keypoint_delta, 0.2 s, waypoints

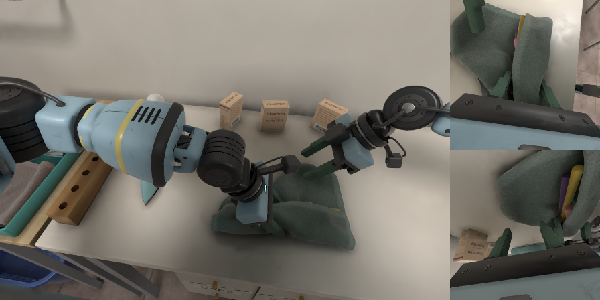R 192 395 307, -56 82 9, -16 1 -99, 57. L 111 439 200, 55 83 -8, -15 0 -99, 54. Base. Head 9 49. Camera 1281, 0 75 66, 100 0 0

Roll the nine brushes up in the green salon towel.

R494487465501501505499498488 L500500500501501504500501496 B500500500 E501500
